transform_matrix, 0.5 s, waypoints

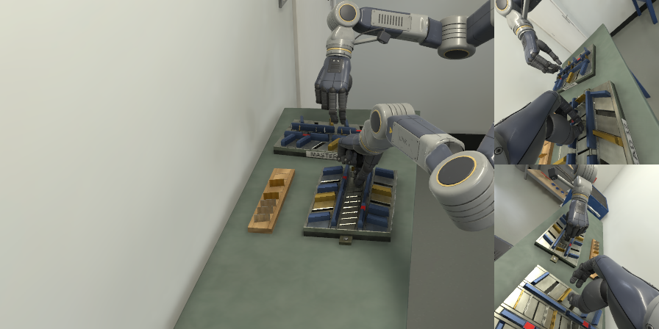R 517 -168 103, 0 0 -100, 9 100 0, 16, tips 15 31 125, 24 62 125, 6 62 125, -10 40 66, -22 39 60. L 455 28 42, 24 -4 -97, -38 92 -13, 0, tips 15 -41 123, 17 -53 125, 6 -45 63, -10 -42 56, -22 -42 51. Base. Camera 305 1344 759, 26 -85 -45, -97 -25 -8
right matrix: -0.996 0.086 -0.002 0.517 0.086 0.996 -0.001 -0.168 0.002 -0.001 -1.000 0.103; gripper: 0.016; thumb: 0.015 0.031 0.125; index: 0.024 0.062 0.125; middle: 0.006 0.062 0.125; ring: -0.010 0.040 0.066; little: -0.022 0.039 0.060
left matrix: -0.894 -0.380 0.237 0.455 -0.399 0.916 -0.037 0.028 -0.203 -0.127 -0.971 0.042; gripper: 0.000; thumb: 0.015 -0.041 0.123; index: 0.017 -0.053 0.125; middle: 0.006 -0.045 0.063; ring: -0.010 -0.042 0.056; little: -0.022 -0.042 0.051
base: 0.000 0.000 0.000

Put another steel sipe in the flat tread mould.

right matrix: -0.996 0.086 -0.002 0.517 0.086 0.996 -0.001 -0.169 0.002 -0.001 -1.000 0.103; index: 0.024 0.061 0.125; middle: 0.006 0.061 0.126; little: -0.021 0.039 0.060
left matrix: -0.907 -0.389 0.160 0.457 -0.402 0.914 -0.059 0.029 -0.123 -0.118 -0.985 0.037; thumb: 0.017 -0.048 0.121; index: 0.018 -0.045 0.122; ring: -0.011 -0.043 0.056; little: -0.021 -0.041 0.052
